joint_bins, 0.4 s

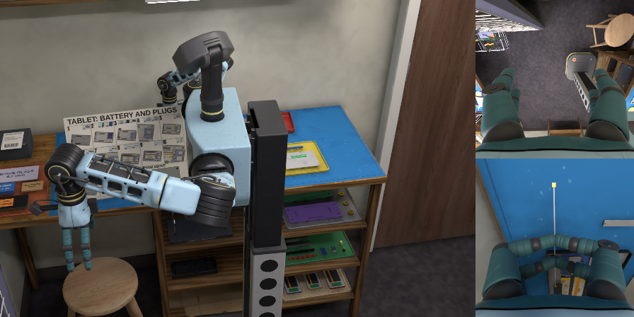R joints 85 113 -122 78 -79 54 48, 161 -679 874, 0 0 -100, -5 100 0, 0, tips 19 -5 108, 19 5 108, -19 5 108, -19 -4 108. L joints -1 121 20 96 124 -103 106, 387 408 1288, 0 0 -100, 0 -100 0, 112, tips 19 66 131, 19 -66 131, -19 -66 131, -19 66 131. Torso joints 785. Base. Camera 177 1414 2227, -11 -80 -59, -99 13 1

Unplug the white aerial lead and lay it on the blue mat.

125 140 126 126 134 125 111 0 128 128 128 128 128 128 128 128 128 128 128 128 128 128 128 128 128 128 128 255 128 128 128 128 128 128 128 128 128 128 128 128 128 128 128 128
